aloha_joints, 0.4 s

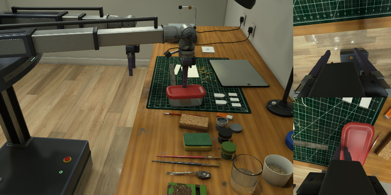R joints -14 216 238 1 -90 4, 880 36 78, 1 1 -100, 17 -99 -1, 11. L joints 0 72 96 0 -90 0, 617 170 77, 0 0 -100, 0 -100 0, 80. Torso joints 575. Camera 833 -970 625, -11 84 -53, 99 11 -2
[0.000, 0.072, 0.096, 0.000, -1.572, -0.001, 1.00, -0.240, 0.216, 0.238, 0.009, -1.564, 0.070, 0.14, 0.575]

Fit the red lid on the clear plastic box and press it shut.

[0.000, 0.071, 0.096, 0.000, -1.571, -0.001, 1.00, -0.239, 0.216, 0.238, 0.015, -1.569, 0.069, 0.11, 0.579]
